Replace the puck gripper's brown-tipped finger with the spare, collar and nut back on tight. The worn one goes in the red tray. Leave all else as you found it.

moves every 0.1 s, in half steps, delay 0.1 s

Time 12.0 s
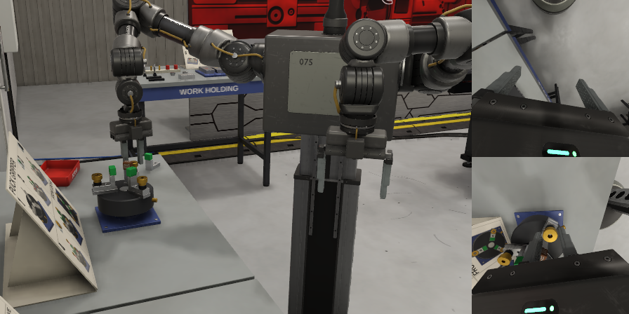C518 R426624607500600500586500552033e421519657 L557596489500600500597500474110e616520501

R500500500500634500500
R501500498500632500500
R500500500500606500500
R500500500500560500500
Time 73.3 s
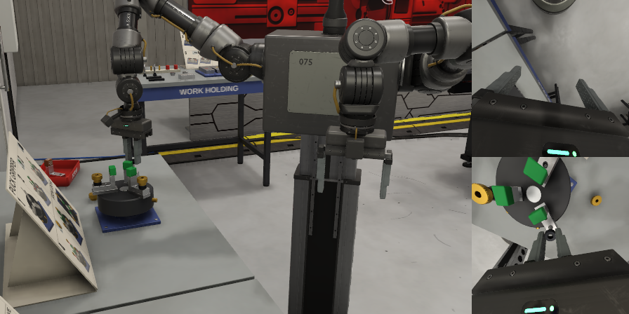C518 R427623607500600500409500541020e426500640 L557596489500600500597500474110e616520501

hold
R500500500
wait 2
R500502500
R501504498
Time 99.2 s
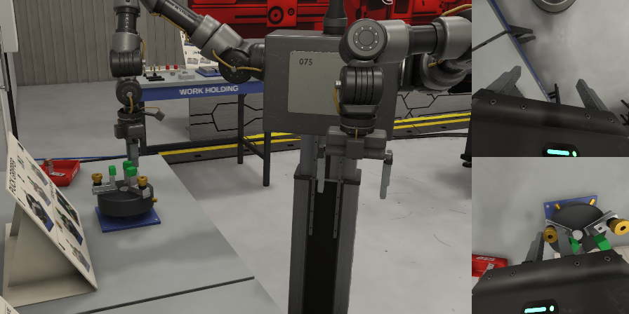C518 R426624607500600500545500410026e427496630 L557596489500600500597500474110e616520501

hold
R500500500500490500500
R500500500500450500500
R500500500500404500500e499500502
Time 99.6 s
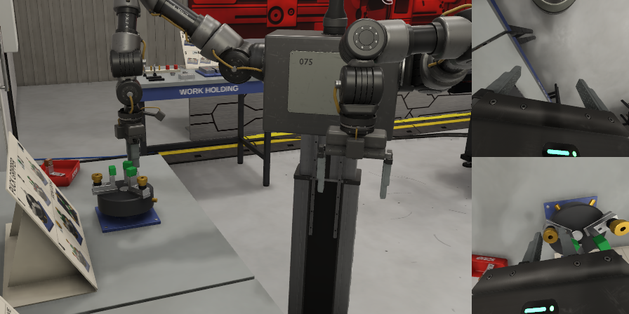C518 R427625607500600500546500411033e427496630 L557596489500600500597500474110e616520501

R500500500500376500500
R500498500500366500500
R500498500500366500500e500502506
R500500500500366500500
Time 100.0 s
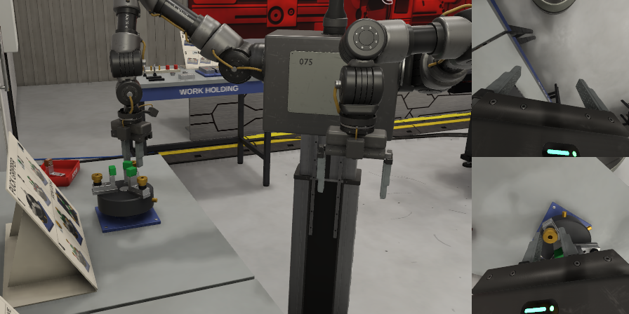C518 R427625607500600500589500454033e427497631 L557596489500600500597500474110e616520501

R500500500500368500500
R500500500500368500500e498502506
R500500500500368500500
R500500500500366500500
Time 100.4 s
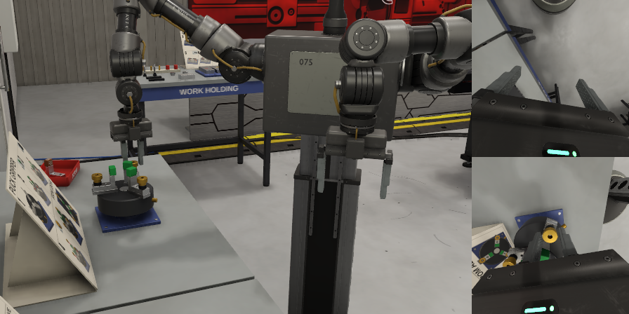C518 R427624607500600500586500550033e426497632 L557596489500600500597500474110e616520501

R500498500500366500500e498502506
R500498500500366500500
R500498500500366500500
R502500501498366499500e500502506
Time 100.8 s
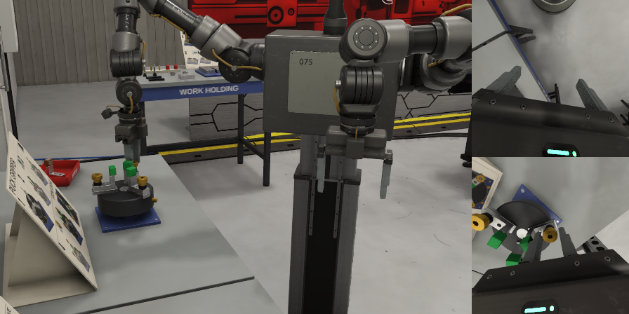C518 R426624607500600501514499599033e426498633 L557596489500600500597500474110e616520501

R500500500498366499500
R500500500500366500500
R500500500500366500500
R502500501500366500500
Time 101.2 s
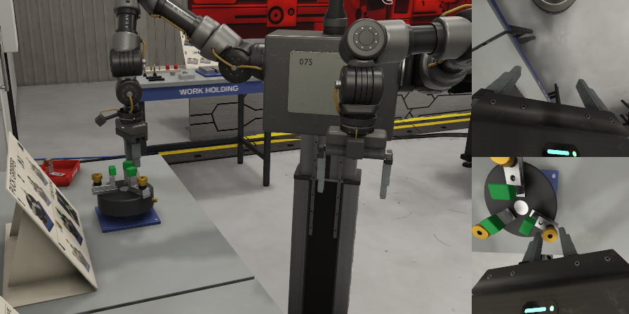C518 R426624607500600500432500573033e426498635 L557596489500600500597500474110e616520501

R500500500500366500500e499502504
R500498500500368500500
R500498500500368500500
R502500501500368500500e498504506
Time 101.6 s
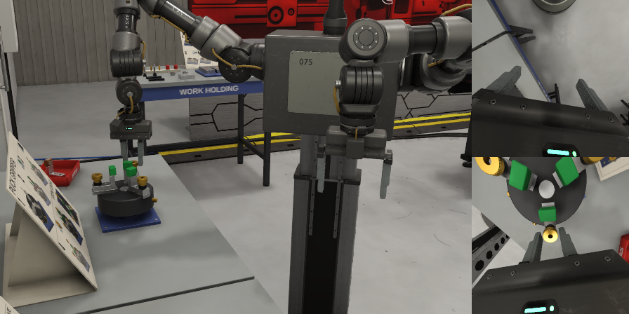C518 R426624607500600500400500492033e426499636 L557596489500600500597500474110e616520501

R502500501500368500500
R500500500500376500500
R500498500500416500500
R500500500500462500500
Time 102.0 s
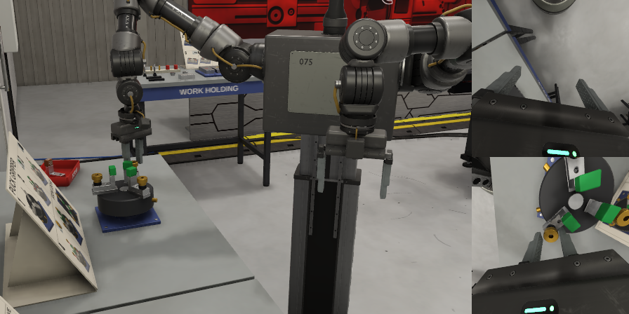C518 R427624607500600500442500419033e425500638 L557596489500600500597500474110e616520501

hold
R500500500
hold
R500500500500500500467
hold
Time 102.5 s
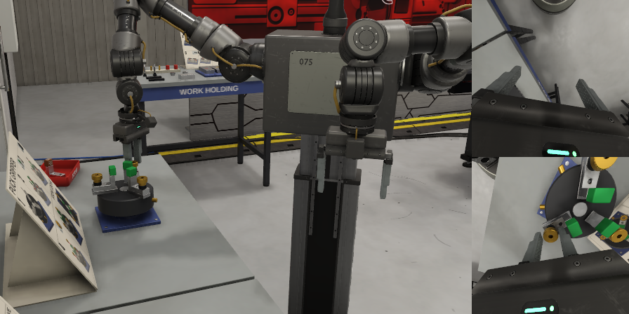C518 R427624607500600500456500410033e425500638 L557596489500600500597500474110e616520501

hold
hold
R501498502500528500500
R499500502500574500500e502494492
